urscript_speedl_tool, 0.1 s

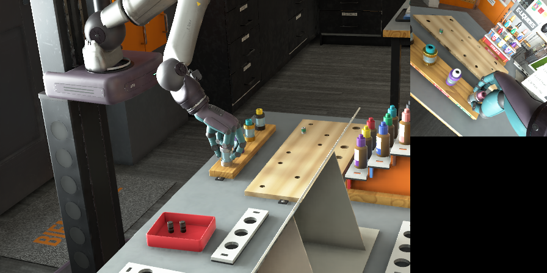R -3 683 1542, -1 100 3, 97 2 -24, 20, tips 15 29 124, 24 64 125, 6 65 125, -10 41 58, -21 40 53. Base. Camera 733, -3 38 92, 100 8 0

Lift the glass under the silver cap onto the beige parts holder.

speedl(in_tool([0.001, -0.001, -0.020, 0.00, 0.00, 0.00]), a=5)
rq_move(241)
set_thumb([0.000, 0.000, 0.000])
set_index([0.000, 0.000, 0.000])
set_middle([0.000, 0.000, 0.000])
set_ring([0.000, 0.000, 0.000])
set_little([0.000, 0.000, 0.000])
set_base([0.000, 0.000, 0.00])
